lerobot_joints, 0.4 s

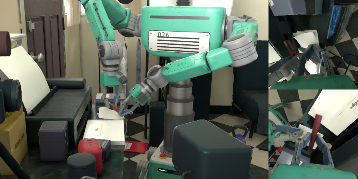R joints 122 11 32 99 -53 -43 6, 508 -163 64, 0 0 -100, 75 -66 0, 15. L joints 84 6 67 101 -151 -42 -14, 460 -141 16, 42 -60 -68, -41 54 -73, 0. Torso joints 230. Base. Camera 1575 359 448, -90 -36 -26, -37 93 1
{"right_j1.pos": 122.2, "right_j2.pos": 11.3, "right_j3.pos": 32.4, "right_j4.pos": 98.9, "right_j5.pos": -53.1, "right_j6.pos": -42.7, "right_j7.pos": 5.6, "right_grip.pos": 13, "left_j1.pos": 84.2, "left_j2.pos": 6.2, "left_j3.pos": 66.7, "left_j4.pos": 101.4, "left_j5.pos": -150.8, "left_j6.pos": -41.8, "left_j7.pos": -14.2, "left_grip.pos": 0, "t1.pos": 229.7, "forward.pos": 0.0, "left.pos": 0.0, "turn_left.pos": 0.0}

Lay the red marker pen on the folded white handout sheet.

{"right_j1.pos": 127.0, "right_j2.pos": 11.8, "right_j3.pos": 27.5, "right_j4.pos": 108.6, "right_j5.pos": -54.0, "right_j6.pos": -36.2, "right_j7.pos": 15.7, "right_grip.pos": 0, "left_j1.pos": 84.0, "left_j2.pos": 6.0, "left_j3.pos": 66.4, "left_j4.pos": 100.9, "left_j5.pos": -150.4, "left_j6.pos": -41.6, "left_j7.pos": -14.3, "left_grip.pos": 0, "t1.pos": 228.9, "forward.pos": 0.0, "left.pos": -0.1, "turn_left.pos": 0.0}
